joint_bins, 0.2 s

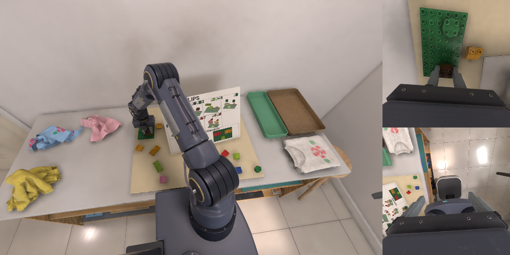R joints -32 28 22 77 -22 94 55, 376 32 485, 0 0 -100, 0 -100 0, 110. L joints 116 50 -7 76 24 39 -49, -199 629 39, 0 0 -100, 100 -4 0, 30. Torso joints 589. Base. Head 82 55. Camera -19 73 832, 8 57 -82, 99 -14 0

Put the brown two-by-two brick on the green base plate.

128 128 128 128 128 128 128 255 128 127 128 130 128 127 128 0 128 128 128 128 128 128
